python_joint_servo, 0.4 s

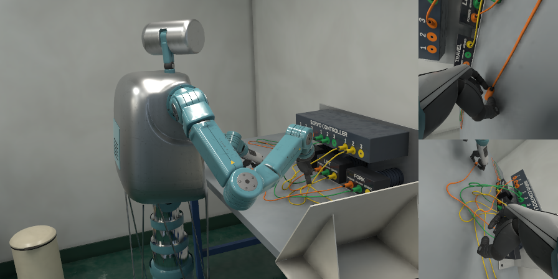R joints 18 46 -11 119 61 -73 -36, 453 -267 109, 23 -12 -97, 48 88 0, 12, tips 17 28 106, 17 66 108, 6 43 74. L joints 26 26 -55 111 -15 -93 36, 442 189 3, 7 49 -87, -99 14 0, 13, tips 18 -27 107, 17 -66 108, 7 -44 74. Torso joints 318. Base. Camera -268 -1443 653, 29 92 -26, 94 -32 -7
right.servo_j([0.311, 0.811, -0.193, 2.072, 1.060, -1.274, -0.629])
right.gripper.move(0.012)
right.move_thumb(0.017, 0.028, 0.106)
right.move_index(0.017, 0.066, 0.108)
right.move_middle(0.006, 0.043, 0.074)
left.servo_j([0.457, 0.459, -0.965, 1.943, -0.259, -1.615, 0.624])
left.gripper.move(0.013)
left.move_thumb(0.018, -0.027, 0.107)
left.move_index(0.017, -0.066, 0.108)
left.move_middle(0.007, -0.044, 0.074)
torso.move(0.318)
base.move(0.000, 0.000, 0.000)

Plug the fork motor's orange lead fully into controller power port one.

right.move_thumb(0.017, 0.027, 0.106)
left.servo_j([0.454, 0.459, -0.966, 1.936, -0.262, -1.607, 0.629])
left.gripper.move(0.008)
left.move_thumb(0.018, -0.031, 0.106)
left.move_index(0.018, -0.062, 0.108)
